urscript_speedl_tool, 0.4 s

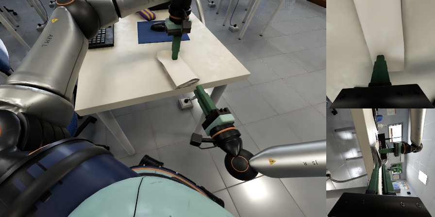R 114 317 282, -27 0 96, 22 -97 6, 8. L 48 328 481, -2 100 2, -97 -1 -26, 0. Camera 1083, 0 83 56, 100 0 0

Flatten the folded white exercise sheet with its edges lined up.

speedl(in_tool([-0.018, 0.042, 0.014, 0.01, 0.09, -0.20]), a=5) # right
rq_move(255) # right
speedl(in_tool([0.000, 0.000, 0.000, 0.00, 0.00, 0.00]), a=5) # left
rq_move(254) # left
